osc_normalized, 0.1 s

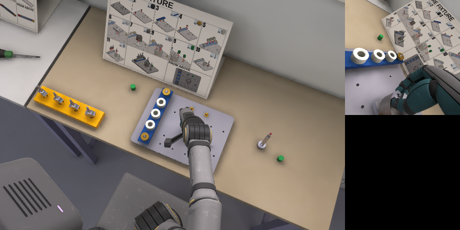R 375 68 87, -2 0 -100, 85 53 -2, 11, tips 12 27 105, 17 51 105, 4 52 104. Base. Camera 9 -63 1126, 34 16 -93, 44 -90 1

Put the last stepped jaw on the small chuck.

[0.000, 0.000, 0.000, 0.000, 0.000, 0.000, 0.72, 0.000, -0.007, 0.000, 0.000, 0.000, 0.000, 0.003, 0.009, 0.004, 0.000, 0.000, 0.000]
